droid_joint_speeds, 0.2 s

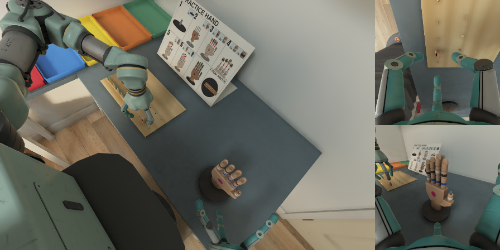R joints -26 42 -10 141 49 -13 109, 357 -145 164, 76 64 0, 56 -66 -50, 142, tips 0 -109 127, 96 55 129, -96 55 129. L joints 76 64 -91 131 -135 100 67, 354 288 79, 1 0 -100, 86 50 0, 64, tips 0 40 147, 34 -20 147, -35 -20 146. Torso joints 357. Base. Camera 199 -54 690, 38 29 -88, 75 -65 11

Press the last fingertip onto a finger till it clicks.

[0.00, 0.00, 0.00, 0.00, 0.00, 0.00, 0.00, 0.00, 0.000, 0.000, 0.000, 0.000, 0.000, 0.000, 0.000, 0.000, 0.000, -0.20, -0.02, -0.05, -0.09, -0.13, -0.17, 0.05, 0.55, 0.000, 0.000, 0.000, 0.000, 0.000, 0.000, 0.000, 0.000, 0.000, 0.000, 0.000, 0.000, 0.00]
